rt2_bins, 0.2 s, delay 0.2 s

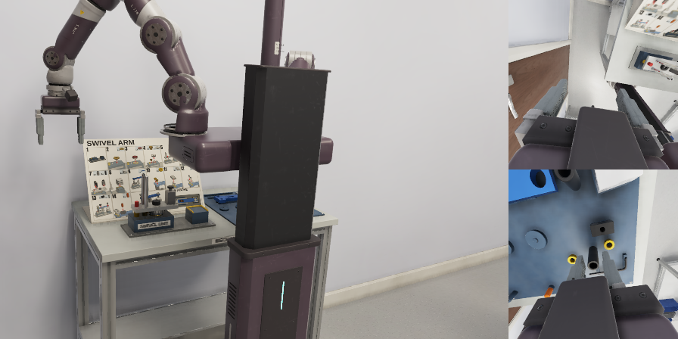R 330 -385 53, 0 0 -100, -1 -100 0, 34. L 269 473 313, 0 1 -100, 0 -100 -1, 94. Base. Camera -1060 650 551, 83 -52 -23, -51 -86 7

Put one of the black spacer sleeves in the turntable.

0 128 128 128 128 128 128 216 128 128 128 128 128 128 0 128 128 128
